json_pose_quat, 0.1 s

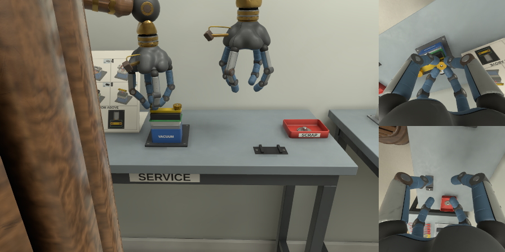R 608 -457 201, 0 0 -100, 68 -73 0, 70, tips 0 -45 179, 44 0 179, 0 45 179, -45 0 179. L 647 -177 137, 0 0 -100, -24 97 0, 21, tips 0 20 178, 21 -1 177, -1 -21 177, -20 0 178. Base. Camera -231 -221 465, 90 -7 -43, -9 -100 -2
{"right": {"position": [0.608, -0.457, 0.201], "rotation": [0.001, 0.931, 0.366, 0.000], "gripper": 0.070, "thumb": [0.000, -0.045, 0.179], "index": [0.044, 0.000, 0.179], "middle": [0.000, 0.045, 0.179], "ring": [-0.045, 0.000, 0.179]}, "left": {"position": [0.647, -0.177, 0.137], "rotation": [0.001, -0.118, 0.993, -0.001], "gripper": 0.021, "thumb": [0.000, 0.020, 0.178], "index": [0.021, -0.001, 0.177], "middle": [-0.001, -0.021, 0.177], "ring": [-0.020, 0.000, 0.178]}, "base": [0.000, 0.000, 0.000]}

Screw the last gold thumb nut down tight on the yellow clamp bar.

{"right": {"position": [0.607, -0.457, 0.201], "gripper": 0.069, "middle": [0.000, 0.044, 0.179], "ring": [-0.044, 0.001, 0.179]}, "left": {"position": [0.646, -0.177, 0.138], "rotation": [0.000, 0.091, 0.996, -0.001], "gripper": 0.007, "thumb": [0.000, 0.001, 0.167], "index": [-0.004, 0.000, 0.163], "middle": [0.000, 0.003, 0.162], "ring": [0.005, 0.001, 0.162]}}
